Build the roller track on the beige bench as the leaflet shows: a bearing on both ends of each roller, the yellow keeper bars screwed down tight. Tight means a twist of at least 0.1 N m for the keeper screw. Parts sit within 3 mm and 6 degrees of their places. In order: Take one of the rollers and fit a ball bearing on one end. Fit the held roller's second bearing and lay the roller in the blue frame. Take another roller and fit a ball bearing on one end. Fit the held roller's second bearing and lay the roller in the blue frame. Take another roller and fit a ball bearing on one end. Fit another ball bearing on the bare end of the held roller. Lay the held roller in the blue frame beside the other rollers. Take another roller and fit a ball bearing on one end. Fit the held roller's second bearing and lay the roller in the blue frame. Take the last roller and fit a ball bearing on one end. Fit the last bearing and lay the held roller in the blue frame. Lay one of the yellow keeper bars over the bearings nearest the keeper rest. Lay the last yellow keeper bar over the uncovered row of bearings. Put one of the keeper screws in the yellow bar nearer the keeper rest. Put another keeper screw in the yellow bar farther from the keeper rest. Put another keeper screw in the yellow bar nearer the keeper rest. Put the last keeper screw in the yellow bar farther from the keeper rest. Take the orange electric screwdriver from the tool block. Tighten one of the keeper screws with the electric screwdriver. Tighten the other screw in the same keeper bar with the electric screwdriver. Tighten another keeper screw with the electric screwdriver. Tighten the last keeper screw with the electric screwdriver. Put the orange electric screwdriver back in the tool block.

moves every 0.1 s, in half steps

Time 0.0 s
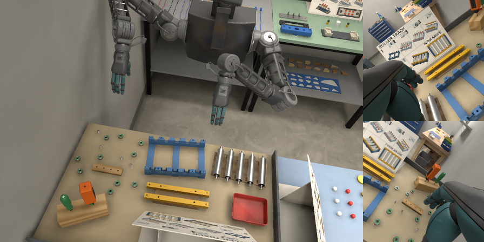C551 R451722483500600500483500401096t515488623i521606624m504606625r487607622e433670596 L550736456500600501517499599096t515512623i521394624m504394625r487393622e631736481

hold
Rm500498500
Ri498500500m500481499r500489501
Ri496500500m500456485r500458494
Ri495500500m502445462r502436467
Rm502458456r503449447
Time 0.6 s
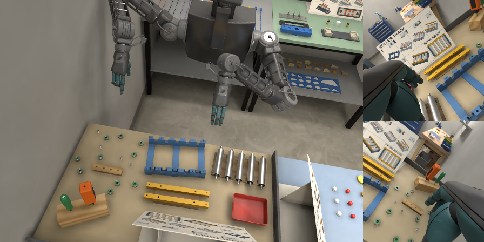C551 R451722483500600500483500401076t515488623i517605624m505553600r488551603e433670596 L550736456500600501517499599096t515512623i521394624m504394625r487393622e631736481

Ri498500500m502482468r502477457
Rr501496479
Rm500499494r500499493
Rm500500496r500500495
R500498500r500501496 L500498500
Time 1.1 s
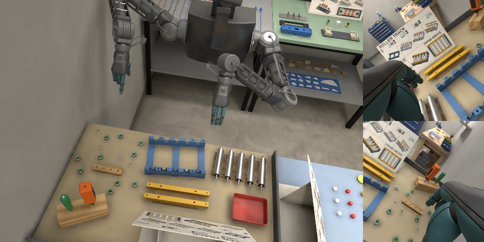C551 R451722483500600500483500401072t515488623i516605624m506544575r490540567e433670596 L550736456500600501517499599096t515512623i521394624m504394625r487393622e631736481

R500492500e500492500 L500492500e500492500
R500484500e500484500 L500484500e500484500
R500476500e500474500 L500476500e500474500
R500470500e500468500 L500470500e500468500
R500460500e500460500 L500460500e500460500
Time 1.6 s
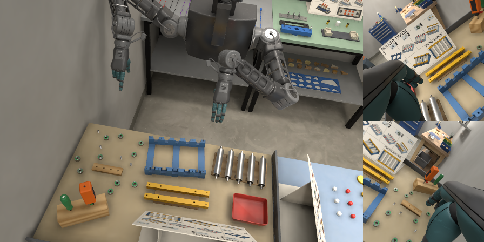C551 R451716483500600500483500401072t515488623i516605624m506544575r490540566e434666596 L550730456500600501517499599096t515512623i521394624m504394625r487393622e631731481

R500454500e500456500 L500454500e498456499
R500446500e500454500 L500446500e497452498
R500446500e500454500 L500446500e497450498
R500448500e500454500 L500448500e498450499
R500456500e500454500 L500456500e500454500
